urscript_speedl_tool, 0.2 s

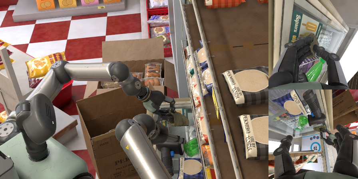R -20 1101 1127, 23 79 57, -93 0 37, 122, tips 0 -71 145, 23 69 147, 0 69 147, -23 69 147. L 19 1235 1412, 62 77 16, 74 -64 19, 3, tips 0 7 144, 23 -11 147, 0 -13 148, -23 -10 147. Camera 2109, -7 61 79, 99 11 0

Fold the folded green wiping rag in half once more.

speedl(in_tool([0.000, 0.000, 0.000, 0.00, 0.00, 0.00]), a=5) # right
rq_move(9) # right
set_thumb([0.000, 0.000, 0.000]) # right
set_index([0.000, 0.000, 0.000]) # right
set_middle([0.000, 0.000, 0.000]) # right
set_ring([0.000, 0.000, 0.000]) # right
speedl(in_tool([0.003, 0.007, -0.012, -0.07, -0.01, -0.01]), a=5) # left
rq_move(255) # left
set_thumb([0.000, 0.000, 0.000]) # left
set_index([0.000, 0.000, 0.000]) # left
set_middle([0.000, 0.000, 0.000]) # left
set_ring([0.000, 0.000, 0.000]) # left
